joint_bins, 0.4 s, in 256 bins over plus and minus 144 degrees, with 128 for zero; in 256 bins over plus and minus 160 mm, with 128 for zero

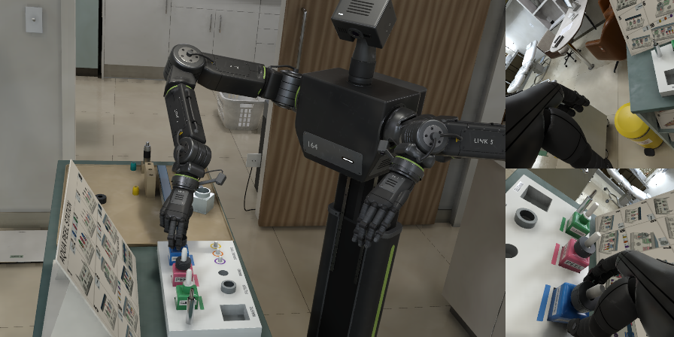R joints 106 35 -127 104 63 -33 56, 548 -94 96, -1 -2 -100, 85 53 -2, 46, tips 13 10 104, 20 68 106, 5 68 105, -8 33 53, -18 33 49. L joints -3 104 16 123 85 -63 42, 453 343 290, 0 0 -100, -100 0 0, 81, tips 13 10 103, 18 -89 104, 3 -90 105, -11 -90 102, -24 -88 86. Torso joints 784. Base. Camera 1403 860 836, -69 -61 -39, -69 71 11

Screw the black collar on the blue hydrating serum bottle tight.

118 131 141 118 165 121 64 143 128 128 128 128 128 128 128 128 128 128 128 129 128 128 128 128 128 128 128 128 128 128 255 128 128 128 128 128 128 128 128 128 128 128 128 128 128 128 128 128 128 128
